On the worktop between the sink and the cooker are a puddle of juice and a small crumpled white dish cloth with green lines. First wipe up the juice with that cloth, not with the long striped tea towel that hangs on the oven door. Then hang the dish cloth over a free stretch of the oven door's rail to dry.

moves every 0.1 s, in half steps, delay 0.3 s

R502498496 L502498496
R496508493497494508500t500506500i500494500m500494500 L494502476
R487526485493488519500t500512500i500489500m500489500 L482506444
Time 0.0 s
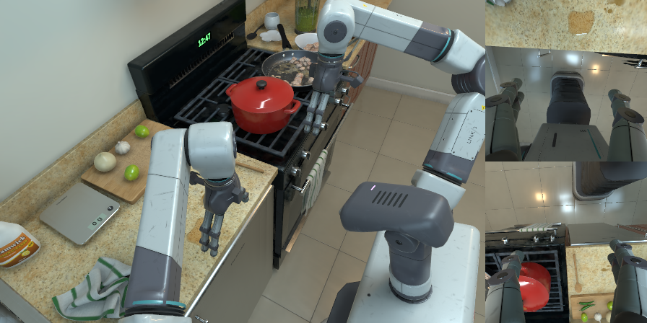C547 R545630418500600500450500414126t500425646i512574647m488574647e635602409 L483646345500600500551500586126t500575645i512426647m488426647e475607253

R483538481491482529500t500511500i500489500m500489500 L474510419
R481542479489480533500t500509499i500490499m500490499 L473512412e488524420
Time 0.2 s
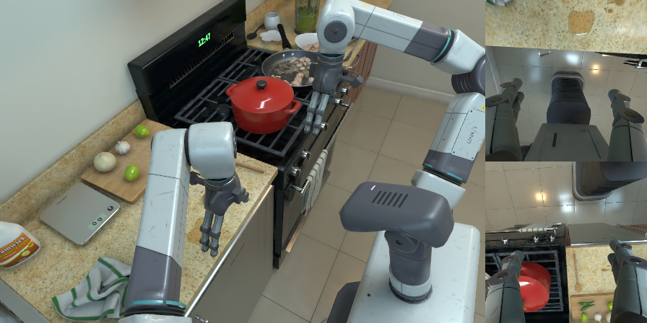C547 R545631417498600499451498413126t500427646i512572647m488572647e636604410 L483646343500600500551500586126t500575645i512426647m488426647e475607251

R480542480488480532500t500507500i500489500m500489500 L473512415e493524423
R481542482490482531500t500506500i500489500m500489500 L473510418e495528427
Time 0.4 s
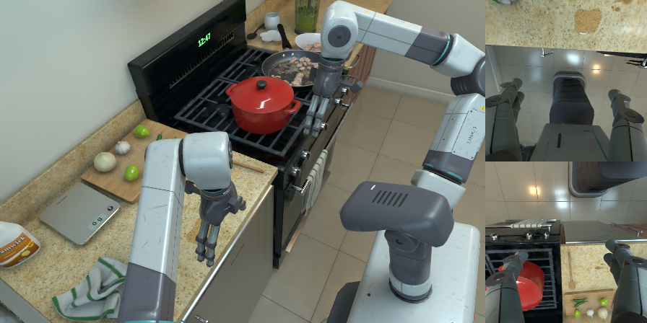C547 R543634416491600496455492411114t500434646i512565647m488565647e637606411 L481647338500600500551500586126t500575645i512426647m488426647e474608248

R481542482490482531500t500506500i500488500m500488500 L473512418e496532429
R480544480488480532500t500506500i500489500m500489500 L473514415e499536426
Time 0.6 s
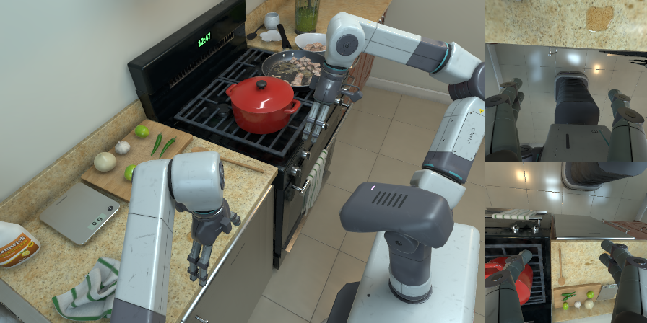C547 R541639414479597491464483408103t500439646i512559647m488559647e641613416 L477649328500600500551500586126t500575645i512426647m488426647e472611239

R481544482488480532500t500507500i500489500m500489500 L473512415e502538429
R481542482490482531500t500508500i500488500m500488500 L474512416e506540434
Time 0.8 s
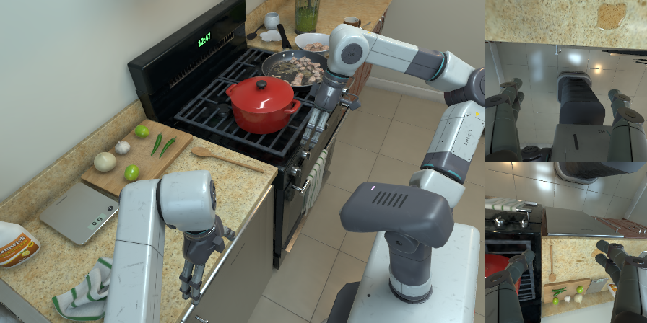C547 R538644412469594485472476407092t500443646i512552647m488552647e644622421 L474650320500600500551500586126t500575645i512426647m488426647e472614230

R478542482490482531500t500509500i500489500m500489500 L475512418e508542437
R478540482490482528500t500509500i500495500m500495500 L474512419
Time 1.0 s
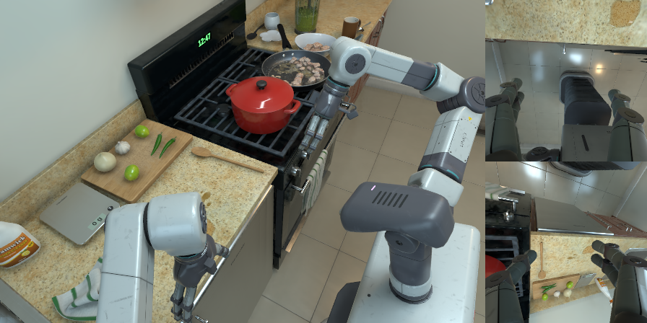C547 R536649410460589478482469406082t500446646i512545647m488545647e645633427 L471652311500600500551500586126t500575645i512426647m488426647e472618222

R474538480491482526500t500509500i500496500m500496500e439652527 L472510420e503556446
R468538475494486524500t500509500e460606506 L474512419
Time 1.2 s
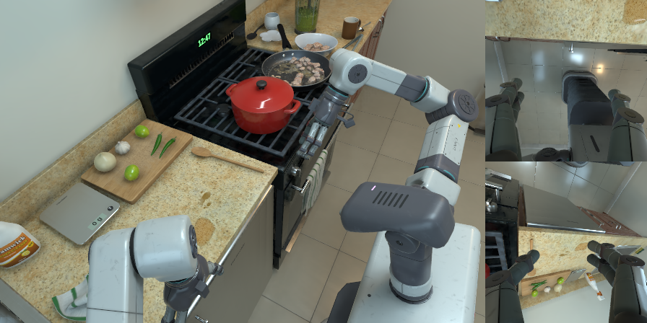C547 R533653408451583472493464407070t500451646i512538647m488538647e644647433 L468653302500600500551500586126t500575645i512426647m488426647e473622214

R461532471496490520500t500502499i500496499m500496499e476562500 L474512416
R453528464497490518500t500509498i500491498m500491498 L476510415
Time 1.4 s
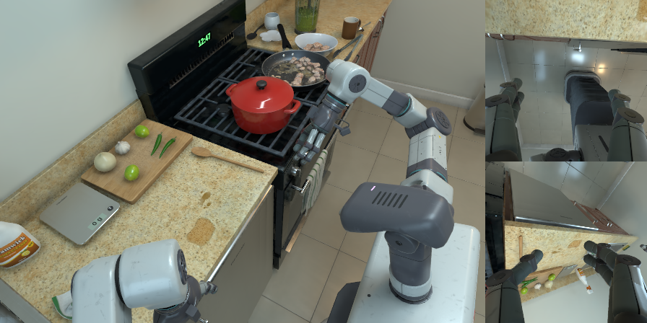C547 R530657406445576465503460408061t500457646i512535647m488535647e637667439 L465655293500600500551500586126t500575645i512426647m488426647e474627207

R446522463501494513500t500504500i500501500m500501500 L481508436
R438518464502498509500t500507499i500497500m500497500e465490515 L492504470
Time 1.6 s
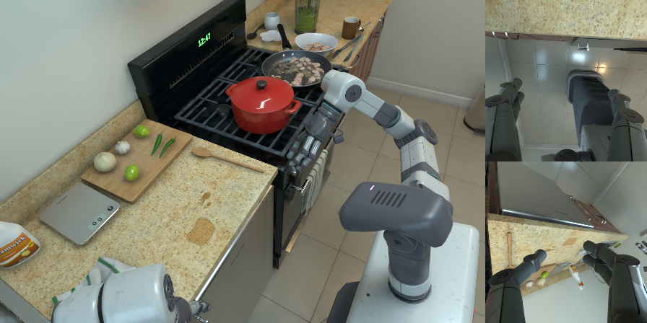C547 R525663403439569460512459410053t500462646i512533647m488533647e631682439 L461657282500600500551500586126t500575645i512426647m488426647e476637197

R433514463502500506500t500500501i500504501m500504501e417524518
R422512457504502504500e376544516 L501498501
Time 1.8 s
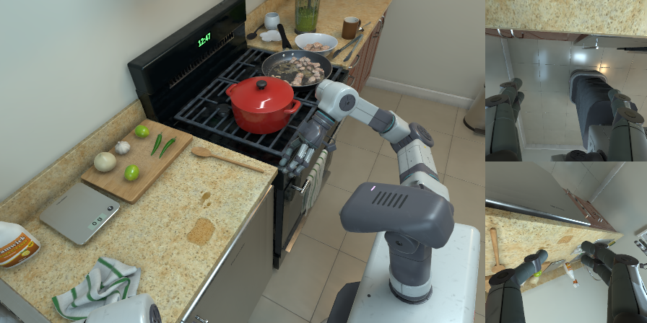C547 R520665399437566458517459410046t500465645i512529646m488529646e630683439 L460658276500600500551500586126t500575645i512426647m488426647e477640195

R414508454507504502500
R410504446510506499500t500499500
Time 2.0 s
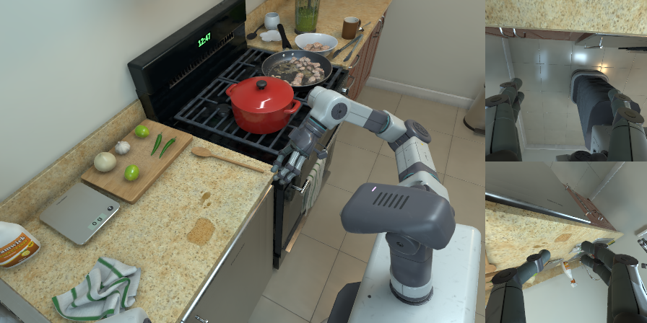C547 R513667395436565459518461410045t500468645i512530646m488530646e628681441 L459658274500600500551500586126t500575645i512426647m488426647e478642192

R410502443509508498500
R408502445509508498500
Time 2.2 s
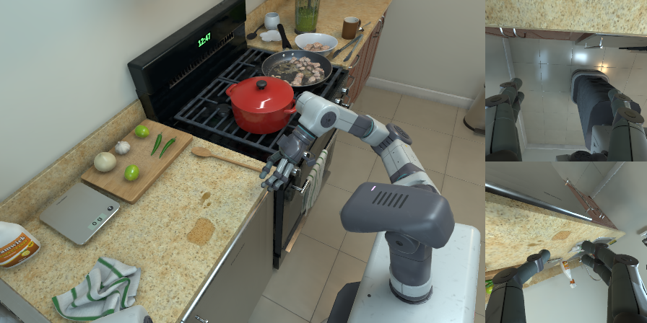C547 R504668391435565461518463409048t500467646i512532647m488532647e615685443 L459659274500600500551500586126t500575645i512426647m488426647e478642193

R408504448509508498500
R410506449509508498500
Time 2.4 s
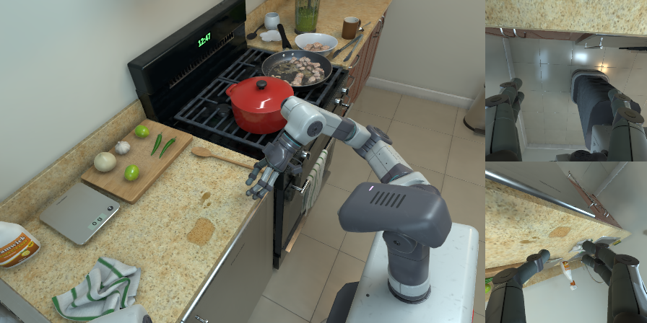C547 R494669385435567464515466407049t500466646i512532647m488532647e600687443 L459658274500600500551500586126t500575645i512426647m488426647e478642193

R408506450510508499500
R409504452508506501500
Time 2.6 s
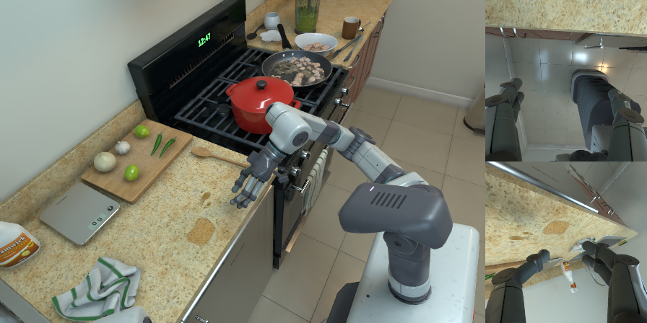C547 R483670379435569468513469406049t500466645i512533647m488533647e586686442 L459658274500600500551500586126t500575645i512426647m488426647e478642193

R410504449507506499500
R408504448507508499500
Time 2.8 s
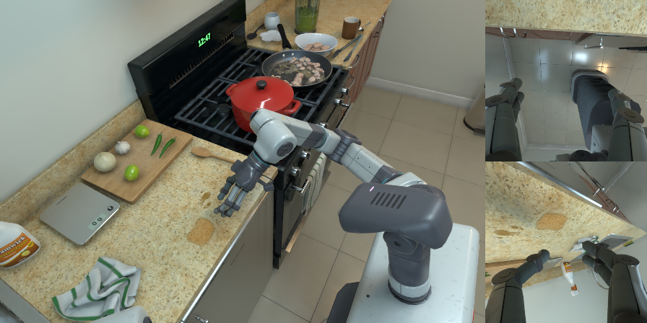C547 R473671374435571473510472405049t500466645i512533647m488533647e573684439 L459658274500600500551500586126t500575645i512426647m488426647e478642193

R410504449509508498500
R409504452509508498500
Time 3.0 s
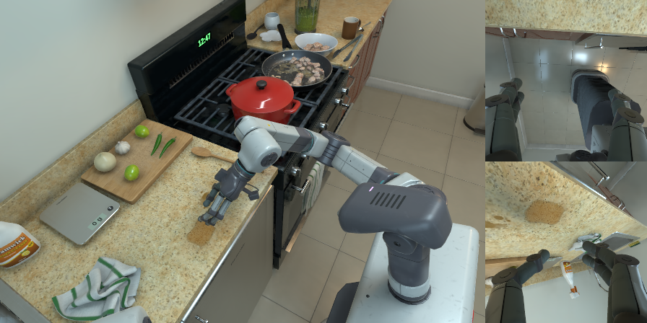C547 R463672368435572476508475403049t500466645i512533647m488533647e563682435 L459658274500600500551500586126t500575645i512426647m488426647e478642193

R423504458507506499500
R460502479
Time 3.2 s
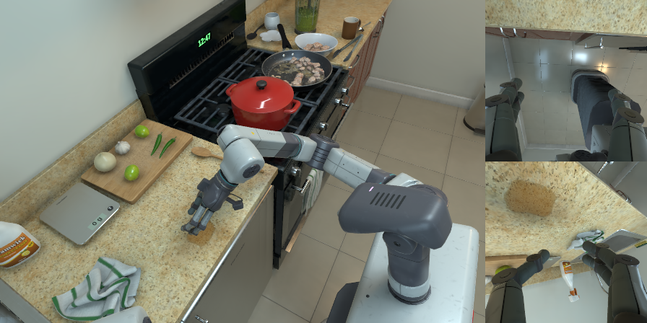C547 R453672363435573480505478403049t500466645i512533647m488533647e553679429 L459658274500600500551500586126t500575645i512426647m488426647e478642193

hold
hold
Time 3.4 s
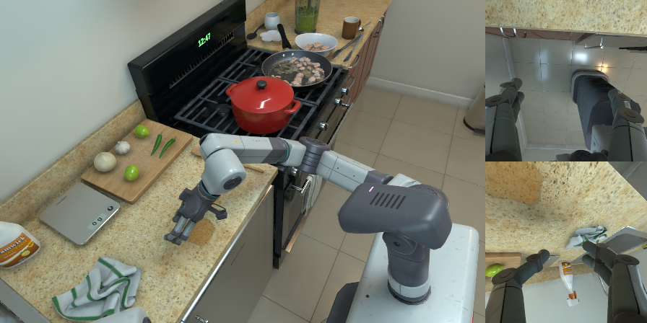C547 R443673357435575485502482402049t500466645i512533647m488533647e544676422 L459658274500600500551500586126t500575645i512426647m488426647e478642193

hold
hold
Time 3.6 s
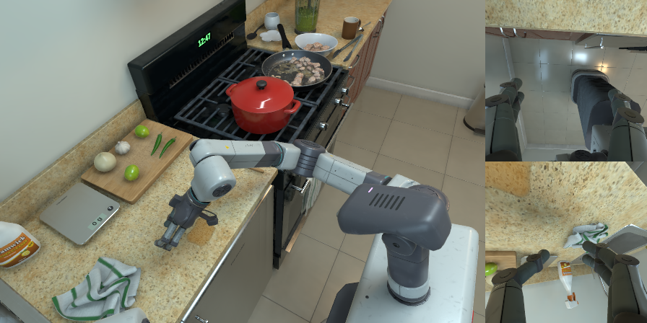C547 R439674355435575486501483402049t500466645i512533647m488533647e540674418 L458659274500600500551500586126t500575645i512426647m488426647e478642193

hold
R503494500 L503496500
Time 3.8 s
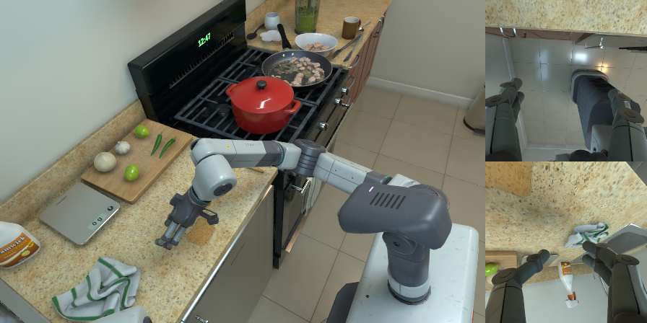C547 R440674356435575486501482402049t500466645i512533647m488533647e540674418 L459658274500600500551500586126t500575645i512426647m488426647e478642193

L503494500
R504494502
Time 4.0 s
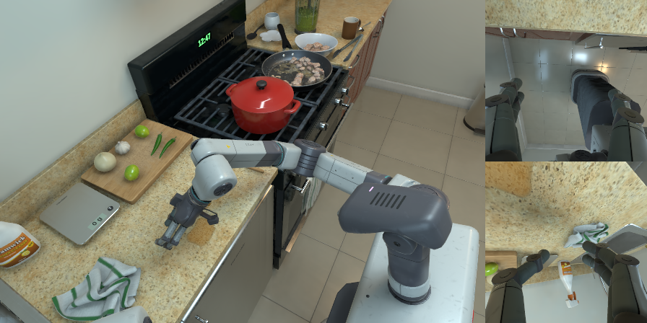C547 R439674356435575486501482402049t500466645i512533647m488533647e540674418 L459658274500600500551500586126t500575645i512426647m488426647e478642193

hold
hold
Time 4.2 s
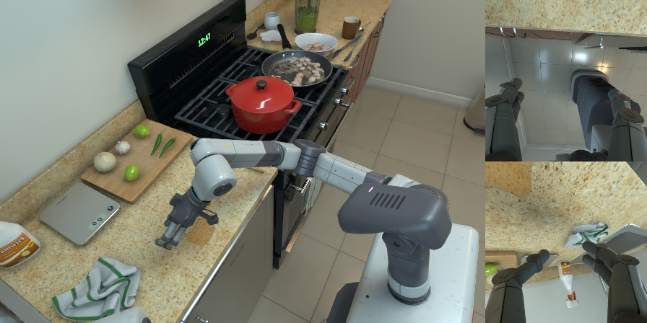C547 R439673356435575486501482402049t500466645i512533647m488533647e540674418 L459658274500600500551500586126t500575645i512426647m488426647e478642193

R469500492501504501500
R434504486503508500500
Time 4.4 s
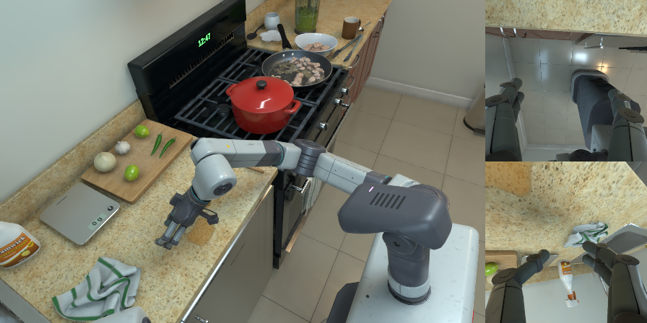C547 R439673356435575486501482402049t500466645i512533647m488533647e540674418 L459658274500600500551500586126t500575645i512426647m488426647e478642193

R419508481504508499500
R418508482503508500500
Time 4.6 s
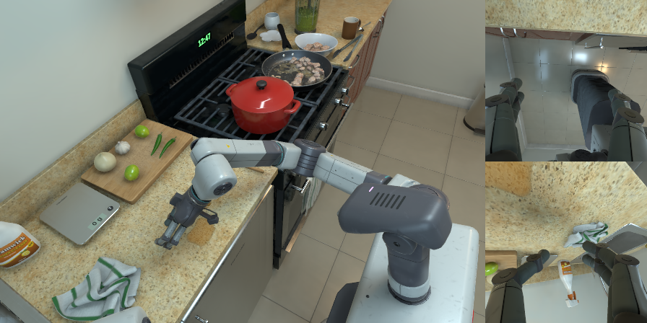C547 R439673356435574486501482402049t500466645i512533647m488533647e540674418 L459658274500600500551500586126t500575645i512426647m488426647e478642193

R420506482503508500500
R422506484503508500500
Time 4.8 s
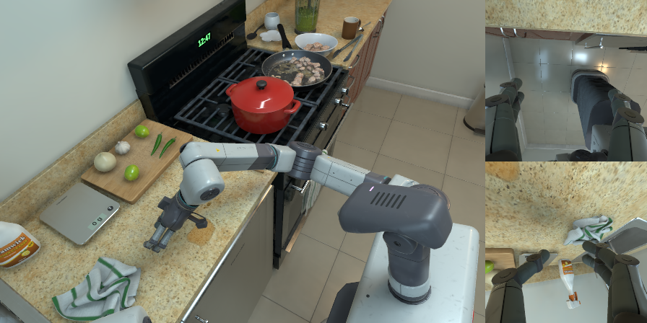C547 R428675353435575489497484401049t500466645i512533647m488533647e534671411 L458658274500600500551500586126t500575645i512426647m488426647e478642193

R422504484501508501500
R426506485503508500500
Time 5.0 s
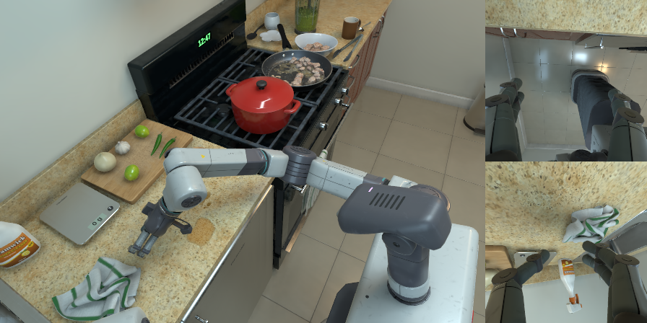C547 R419676351435576492494485401049t500466645i512533647m488533647e529669404 L458658274500600500551500586126t500575645i512426647m488426647e478642193

R454504490503506500500
hold
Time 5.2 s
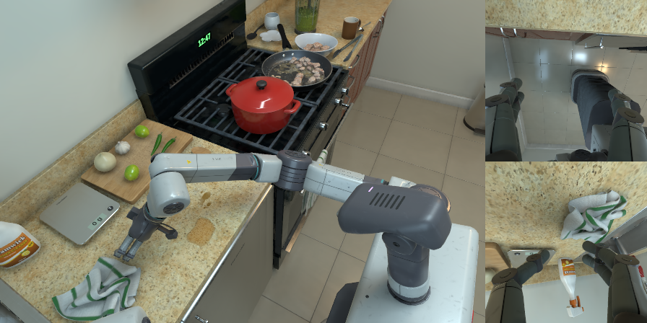C547 R412677350435576494492485401049t500466645i512533647m488533647e527667400 L459658274500600500551500586126t500575645i512426647m488426647e478642193

hold
R504496504500500503500 L505496503
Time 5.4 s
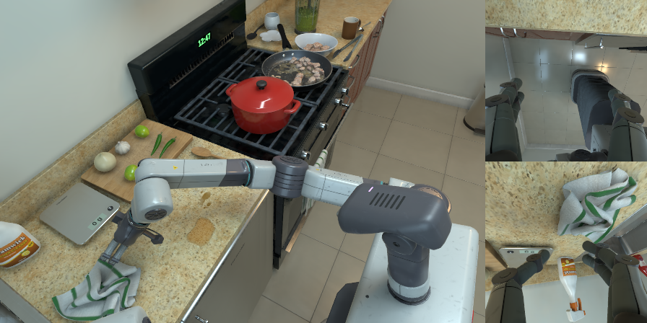C547 R404678348436576496489486402049t500466645i512533647m488533647e523664392 L458658274500600500551500586126t500575645i512426647m488426647e478642193

hold
hold
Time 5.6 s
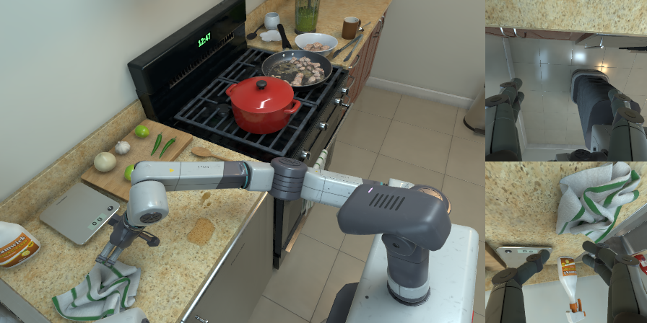C547 R403678348435576497489487402049t500466645i512533647m488533647e522663389 L458658274500600500551500586126t500575645i512426647m488426647e478642193

R504496499
hold
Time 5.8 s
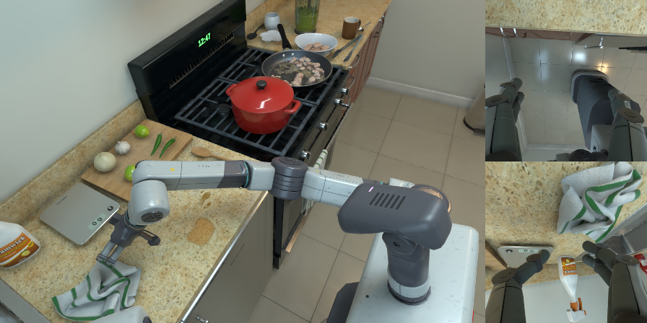C547 R403678349435576497489486402049t500466645i512533647m488533647e522663390 L459658274500600500551500586126t500575645i512426647m488426647e478642193

R496510501500504500500t500501500
R477536501499510501500t500507499i500495499m500495499
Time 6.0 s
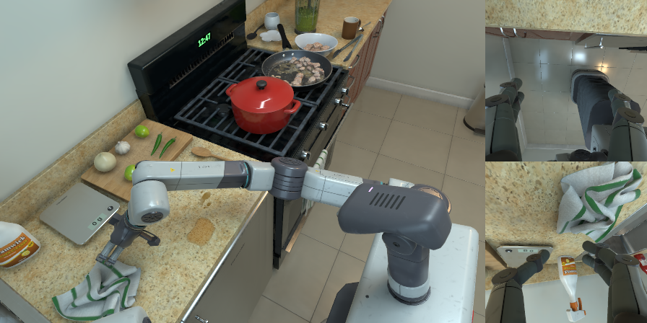C547 R403678348435576497489487402049t500466645i512533647m488533647e522663390 L459658274500600500551500586126t500575645i512426647m488426647e478642193

R464556502500514503500t500502500i500498500m500498500
R459562502500516503500t500504499i500496499m500496499
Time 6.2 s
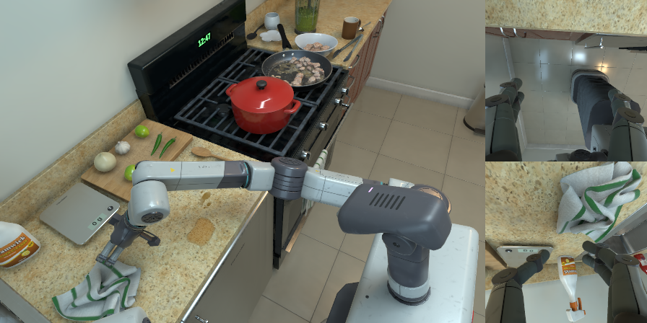C547 R403678349434576497488487402049t500466645i512533647m488533647e522663390 L459658274500600500551500586126t500575645i512426647m488426647e478642193

R464556502500514503500t500512497i500490498m500490498
R473546503501508501500t500502500i500498500m500498500
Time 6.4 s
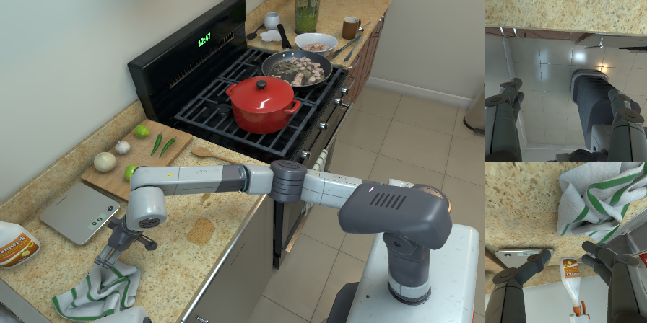C547 R400683349434575500484486402044t500469645i512531646m488531646e522664388 L459658274500600500551500586126t500575645i512426647m488426647e478642193

R480540504501506501500t500507499i500495500m500495500
R484536503t500494502i500504501m500504501
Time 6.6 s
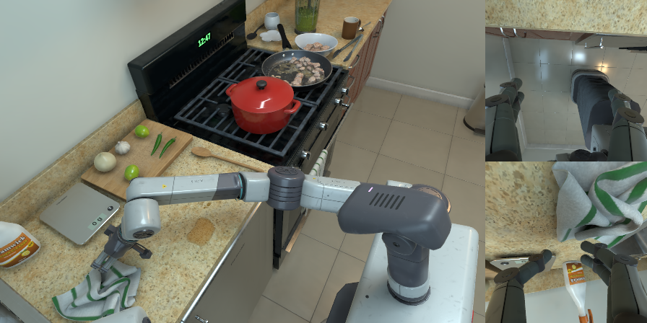C547 R395690349434575504478486403041t500471645i512529646m488529646e520665383 L458658274500600500551500586126t500575645i512426647m488426647e478642193

R490526501m500503501
R499510501
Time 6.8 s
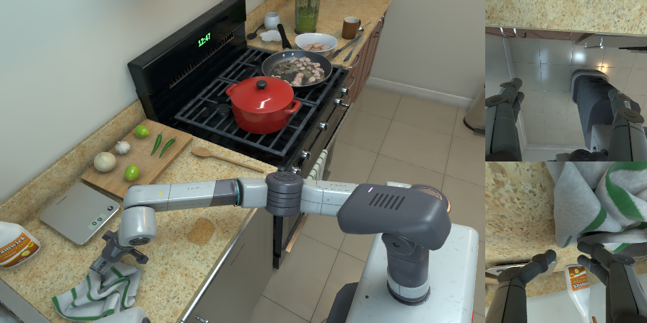C547 R391697349434575506475486404032t500475644i512525646m488525646e519666377 L459658274500600500551500586126t500575645i512426647m488426647e478642193

Ri500502501
Rt500496501
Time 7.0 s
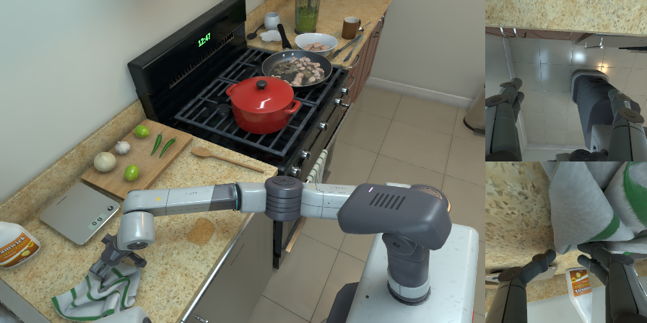C547 R389700350434575507475486404034t500475645i512526646m488526646e518666375 L459658274500600500551500586126t500575645i512426647m488426647e478642193

Rt500503501i500496500m500495500
Ri500495500
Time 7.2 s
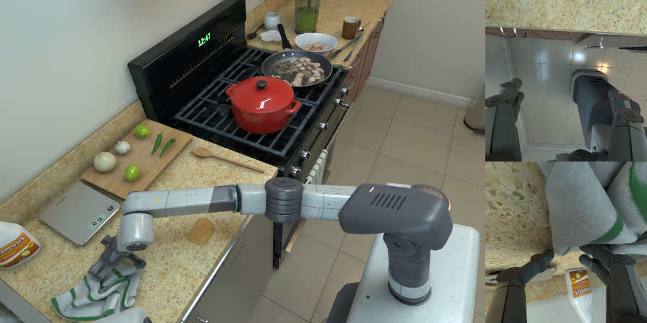C547 R389700349433574507475487404037t500473645i512528646m488528647e518666374 L459658274500600500551500586126t500575645i512426647m488426647e478642193

Rt500504500m500495500
R504504502t500505500i500495500m500495500
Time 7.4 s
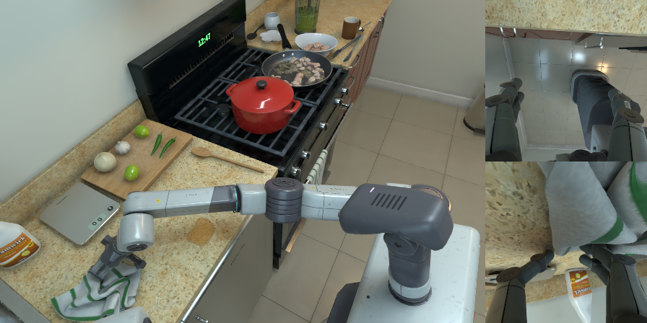C547 R389700349433574507475487404038t500473645i512528646m488528647e518666374 L459658274500600500551500586126t500575645i512426647m488426647e478642193

Rt500505500i500495500m500495500
Rt500505500i500495500m500495500 L503496500
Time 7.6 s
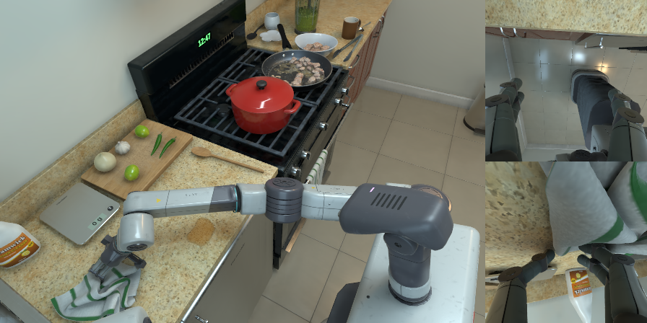C547 R389699349433574507475487404033t500475645i512526647m488524647e518666374 L459658274500600500551500586126t500575645i512426647m488426647e478642193

Rt500505500m500495500
Rt500505500i500495500m500495500
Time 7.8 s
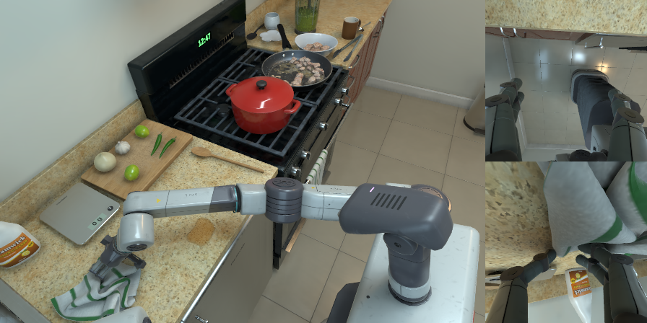C547 R389700349433574506475486404028t500477645i512525646m488522647e518666374 L459658274500600500551500586126t500575645i512426647m488426647e478642193

Rt500505500m500495500
Rt500505500m500495500
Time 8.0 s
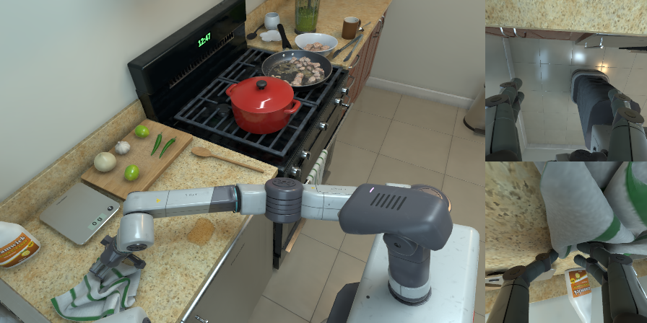C547 R389699349433574506475486404023t500481645i512524646m488518647e518666374 L459658274500600500551500586126t500575645i512426647m488426647e478642193

R505504506t500505500i500495500m500495500
Rt500505500m500495500
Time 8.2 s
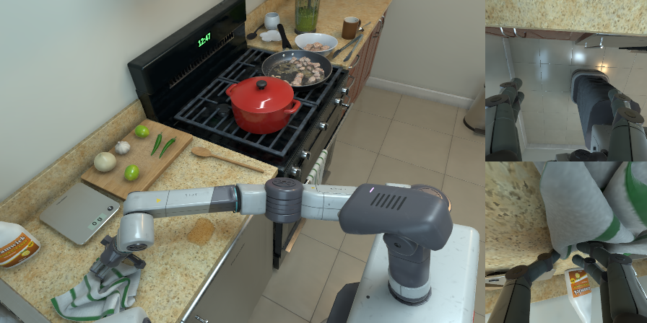C547 R389699349433574506476485404018t500484645i512524647m488515647e518666374 L459658274500600500551500586126t500575645i512426647m488426647e478642193

Rt500505500m500495500
Rt500505500i500494500m500495500
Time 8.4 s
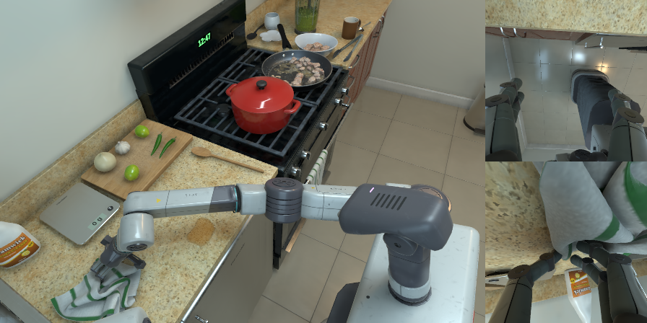C547 R389699349433574506476485404013t500487645i512523647m488512647e518666374 L459658274500600500551500586126t500575645i512426647m488426647e478642193

Rt500505500m500495500
Rt500505500m500494500
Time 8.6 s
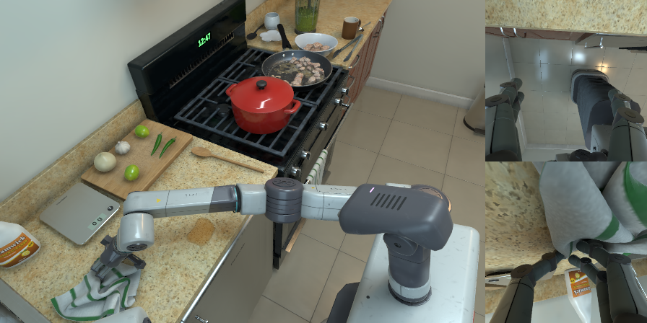C547 R389699349433574506476485404010t500489645i512523647m488510647e518666374 L459658274500600500551500586126t500575645i512426647m488426647e478642193

Rt500505500i500493499m500494500
Rt500505500m500494499
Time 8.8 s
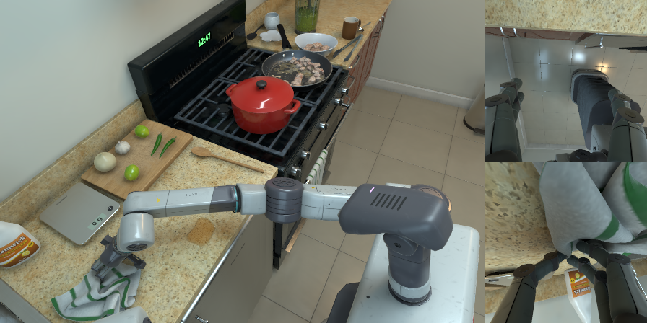C547 R389699349433574506476485404004t500493645i512523647m488507647e518666374 L459658274500600500551500586126t500575645i512426647m488426647e478642193

hold
Rt500502499i500493499m500495498
